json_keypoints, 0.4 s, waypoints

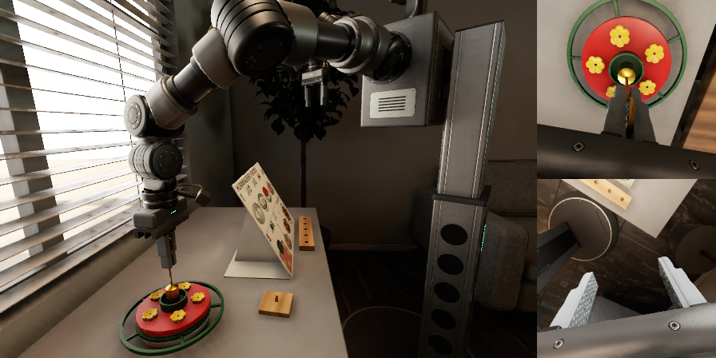R 388 26 496, 0 0 -100, 99 -15 0, 70. L 281 732 146, 0 0 -100, -51 86 0, 4. Base. Camera -202 927 410, 68 -70 -20, -72 -69 -3
{"right": {"points": [387.7, 26.9, 615.8, 343.2, 33.4, 495.8, 432.1, 19.6, 495.8]}, "left": {"points": [280.5, 731.9, 266.3, 274.7, 742.3, 146.2, 286.8, 721.7, 146.3]}, "base": [0.0, 0.0, 0.000]}

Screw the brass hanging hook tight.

{"right": {"points": [388.0, 27.8, 615.6, 343.5, 34.3, 495.6, 432.4, 20.4, 495.6]}, "left": {"points": [280.5, 732.3, 262.8, 284.7, 741.4, 142.9, 276.9, 722.9, 142.8]}}
